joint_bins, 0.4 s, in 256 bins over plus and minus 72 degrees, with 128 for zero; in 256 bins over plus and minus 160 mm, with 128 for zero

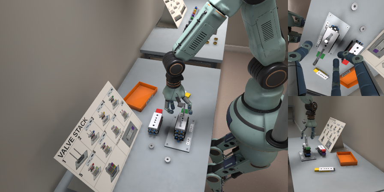R joints -25 12 124 -4 40 29, 328 162 166, -4 -1 -100, 100 -1 -4, 52, tips 0 -74 146, 12 6 147, -11 7 147. Torso joints 282. Base. Camera 208 827 887, 27 -68 -68, -95 -31 -6

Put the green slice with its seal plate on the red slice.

128 139 133 127 113 129 93 128 128 128 128 128 128 128 128 128 128 128 128 128
